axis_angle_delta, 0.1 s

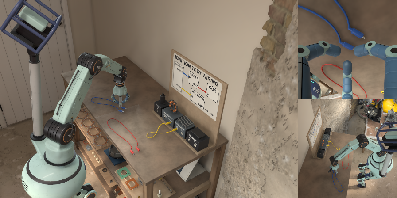R 451 245 54, -4 -3 -100, 51 -86 1, 26, tips 0 -21 133, 18 10 132, -18 10 132. Base. Camera -294 -1181 1258, 46 67 -59, 83 -56 1

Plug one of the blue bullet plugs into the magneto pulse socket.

position: -0.5 1.1 -0.6; rotation: 0.24 0.35 -0.90 1.0; gripper: 2.6; thumb: 0.0 0.0 0.0; index: 0.0 0.0 0.0; middle: 0.0 0.0 0.0
base: 0.0 0.0 0.0
